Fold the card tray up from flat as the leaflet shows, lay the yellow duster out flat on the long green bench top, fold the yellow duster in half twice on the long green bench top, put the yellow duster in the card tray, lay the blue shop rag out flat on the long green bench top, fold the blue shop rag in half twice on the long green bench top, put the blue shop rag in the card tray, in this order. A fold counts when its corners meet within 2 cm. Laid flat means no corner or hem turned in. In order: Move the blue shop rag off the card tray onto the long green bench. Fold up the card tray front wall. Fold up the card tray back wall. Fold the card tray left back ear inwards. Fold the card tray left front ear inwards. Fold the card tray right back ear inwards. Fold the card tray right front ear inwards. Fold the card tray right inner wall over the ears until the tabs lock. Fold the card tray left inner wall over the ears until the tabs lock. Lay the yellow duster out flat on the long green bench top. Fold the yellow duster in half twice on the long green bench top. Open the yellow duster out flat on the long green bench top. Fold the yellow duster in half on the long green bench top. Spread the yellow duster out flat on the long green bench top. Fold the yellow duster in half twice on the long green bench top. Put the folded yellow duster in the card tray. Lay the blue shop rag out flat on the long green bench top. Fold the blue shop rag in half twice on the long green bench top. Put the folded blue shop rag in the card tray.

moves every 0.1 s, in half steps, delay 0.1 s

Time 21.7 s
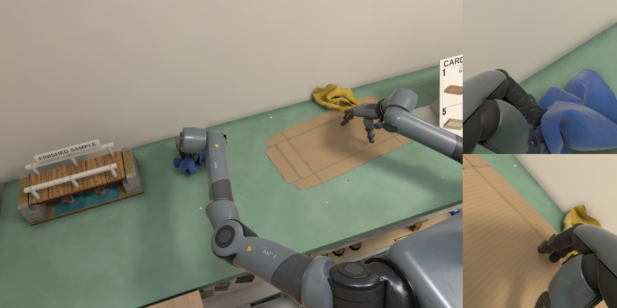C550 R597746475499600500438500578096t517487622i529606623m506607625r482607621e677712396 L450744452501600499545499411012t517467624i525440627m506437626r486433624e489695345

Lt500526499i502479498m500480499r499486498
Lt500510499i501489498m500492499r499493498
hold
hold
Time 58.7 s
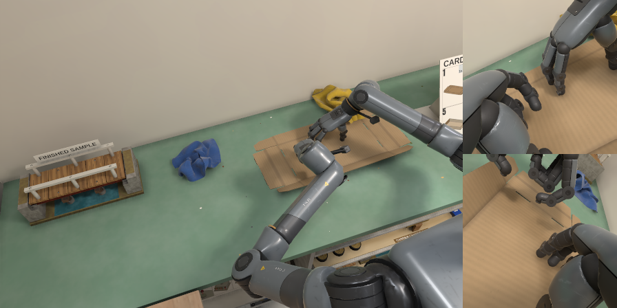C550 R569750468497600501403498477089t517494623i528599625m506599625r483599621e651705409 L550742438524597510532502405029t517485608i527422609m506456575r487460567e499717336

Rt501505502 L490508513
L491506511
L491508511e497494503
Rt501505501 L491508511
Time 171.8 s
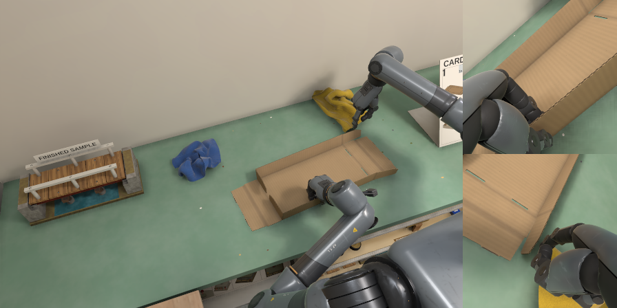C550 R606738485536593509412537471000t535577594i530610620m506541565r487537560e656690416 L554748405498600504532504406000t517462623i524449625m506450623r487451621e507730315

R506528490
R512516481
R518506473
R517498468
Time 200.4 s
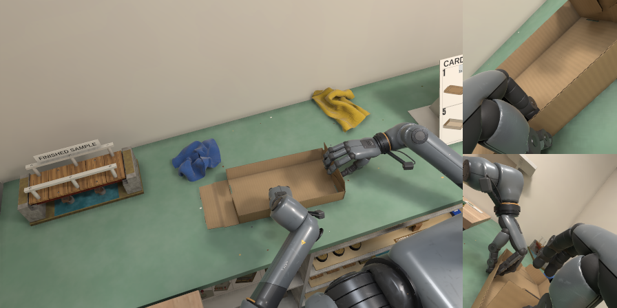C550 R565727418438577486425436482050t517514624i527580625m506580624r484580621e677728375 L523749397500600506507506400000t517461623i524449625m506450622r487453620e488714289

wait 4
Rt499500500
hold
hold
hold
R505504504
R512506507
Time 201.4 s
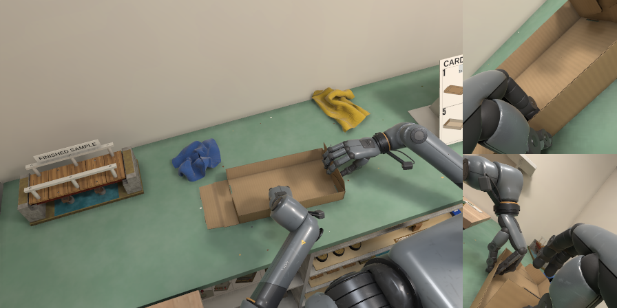C550 R564727418438577486425436482050t517514624i527580625m506580624r484580621e677728376 L523749397500600506507506400000t517461623i524449625m506450622r487453620e488714289

R520508508
R527510509t500500499
R528514510
R526514511
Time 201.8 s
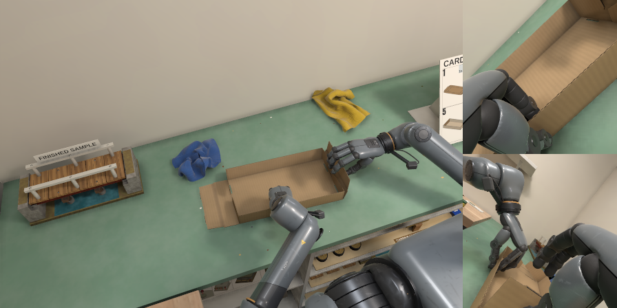C550 R569729419438577486425436482049t516514624i527580625m506580624r484580621e679728374 L523749397500600506507506400000t517461623i524449625m506450622r487453620e488714289

R525518508
R525518508
R527514509t500500501
R528510510
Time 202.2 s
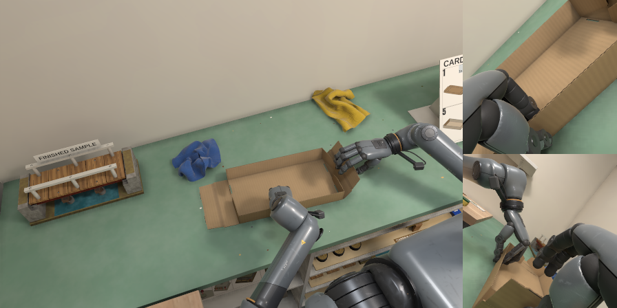C550 R575732421437577486425436482050t516514623i527580625m506580624r484580621e682727371 L523749397500600506507506400000t517461623i524449625m506450623r487453620e488714289

R530508510
R530506510
R528506510
R528506510
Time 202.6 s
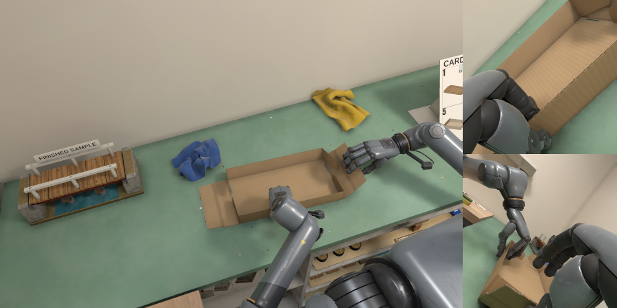C550 R582733422438577486425436482050t516514624i527580625m506580624r484580621e685727369 L523749397500600506507506400000t517461623i524449625m506450622r487453620e488714289

R527506509
R524506510
R517506507
R513504505
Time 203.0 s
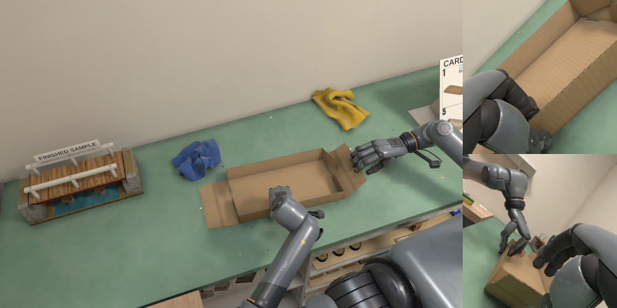C550 R588734423437577486425436482050t516514624i527580625m506580624r484580621e687726367 L523749397500600506507506400000t517461623i524449625m506450622r487453620e488714289

hold
hold
hold
R504500506500500496500t500505500i500495500m500495500r500495500
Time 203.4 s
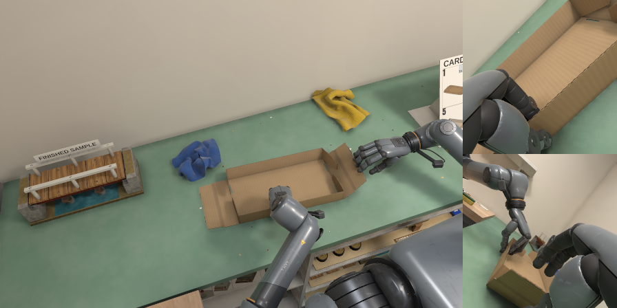C550 R590734424438577486425436482050t516514624i527580625m506580624r484580621e687726366 L523749397500600506507506400000t517461623i524449625m506450622r487453620e488714289

R510496508501500492500
R516492509503500488500i499495500m500495500r500495500
R520494510502500486500t500504500i499494500m500495500r500495500
R520504510501500487500t500504500m500495500r500495500
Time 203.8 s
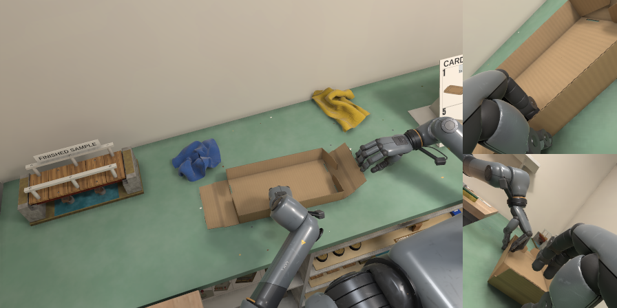C550 R592733425442580487422440481041t516518624i526575625m506576624r485576621e689724367 L523749397500600506507506400000t517461623i524449625m506450622r487453620e488714289

R517516507501500492500t500504500
R515526506t501504499i500497499m500499500
R512528507t501511497i499493498m500497499
R508526506t500501500i500501500m500499500
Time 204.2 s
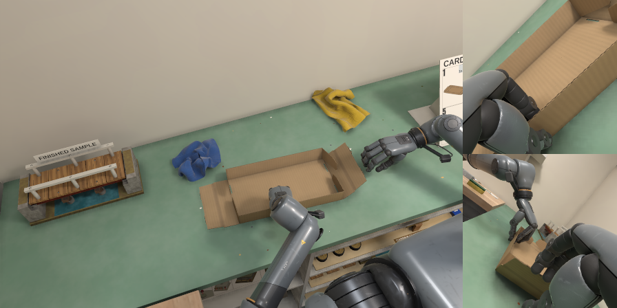C550 R596736426447584488418446481032t517522624i526570625m506571624r485571621e691722368 L523749397500600506507506400000t517461623i524449625m506450623r487453620e488714289

R507524505i500502501
R505520504m500501501
R505514504i500501500
hold
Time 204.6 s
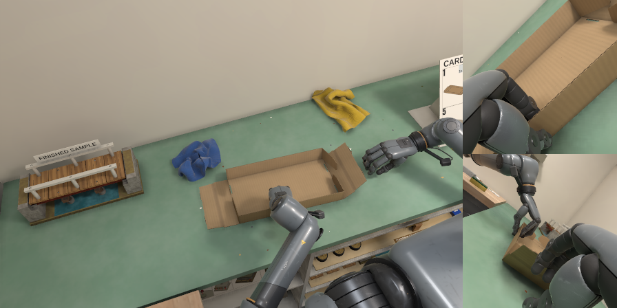C550 R598741426447584488418445481029t517524623i526570625m506570624r485571621e691723366 L523749397500600506507506400000t517461623i524449625m506450622r487453620e488714289

hold
hold
R493504501
R488504502
R483504499
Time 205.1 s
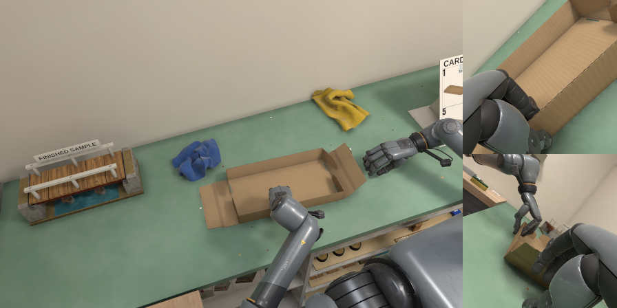C550 R598742426447584488418445481030t517524624i526570625m506571625r485571621e691723366 L523749397500600506507506400000t517461623i524449625m506450623r487453620e488714289

R481504499
R480506496
R479506498
R479506498
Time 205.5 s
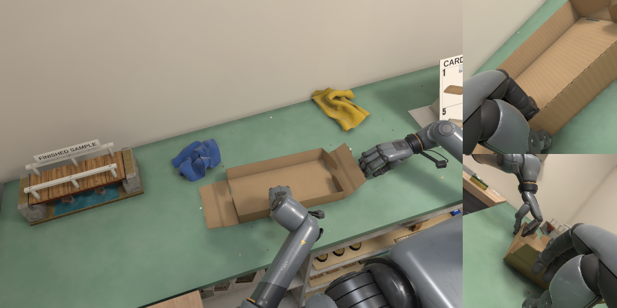C550 R595742426447584488418446481030t517524624i526570625m506570625r485571621e690724367 L523749397500600506507506400000t517461623i524449625m506450622r487453620e488714289

R480504496
R482500497
R481498499
R483494499
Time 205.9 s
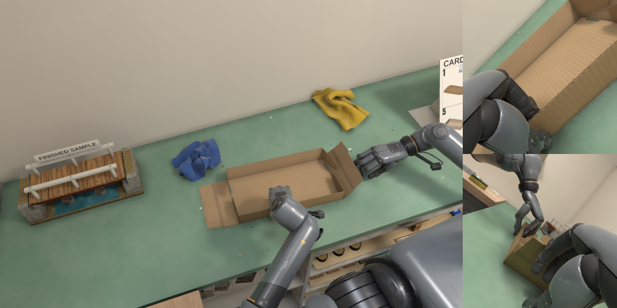C550 R591743424447584488418445481030t517524624i526570625m506570625r485571621e688725367 L523749397500600506507506400000t517461623i524449625m506450623r487453620e488714289

R485488500
R485486500
R483488499
R483490499
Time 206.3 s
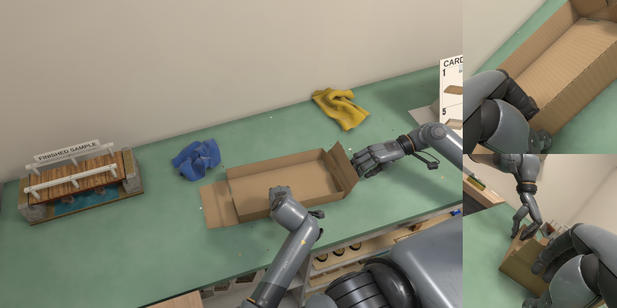C550 R588740424447584488418445481030t517524624i526570625m506570625r485571621e687725369 L523749397500600506507506400000t517461623i524449625m506450622r487453620e488714289

R483490499
R483490499
R481492499
R481492499
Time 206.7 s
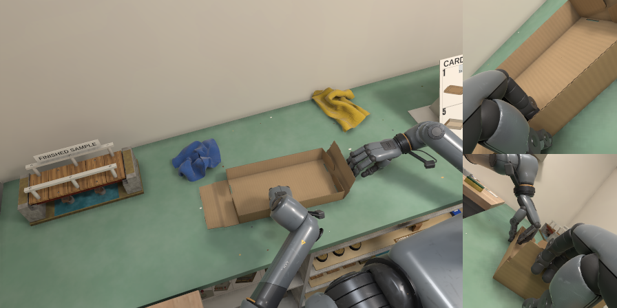C550 R584738423447584488418445481030t517524624i526570625m506570625r485571621e686725370 L523749397500600506507506400000t517461623i524449625m506450622r487453620e488714289

R481494499m500501499e499496513
R479494498
R479494498
R479496498
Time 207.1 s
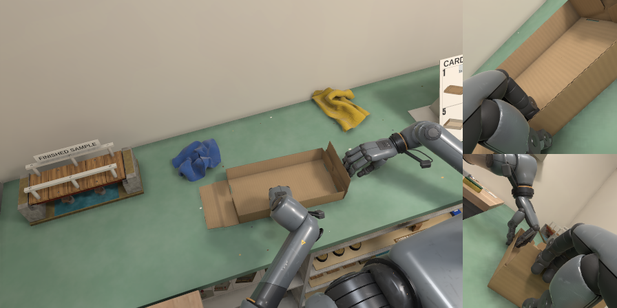C550 R580736422447584488418446481030t517523624i526570625m506570624r485571621e686724372 L523749397500600506507506400000t517461623i524449625m506450622r487453620e488715289

R478498500m500501501
R478498500
R478498500m500501501
R479498498
